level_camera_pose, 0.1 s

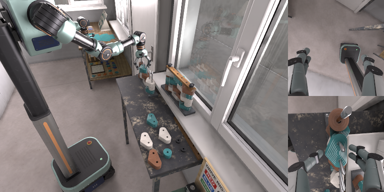R -9 639 1162, 10 99 3, 95 -10 30, 65, tips 0 -42 145, 12 40 147, -12 40 146. L -478 605 1379, 0 100 0, 65 0 -76, 126, tips 0 75 145, 12 -74 147, -12 -74 147. Base. Camera 782, 0 62 78, 100 0 0
R498660541510599503595490530065t500500500i500500500m500500500 L380651595500600500565500424126t500500500i500500500m500500500 B500500500

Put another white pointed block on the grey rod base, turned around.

R498654540510599503595490530068t500498500i500501500m500501500
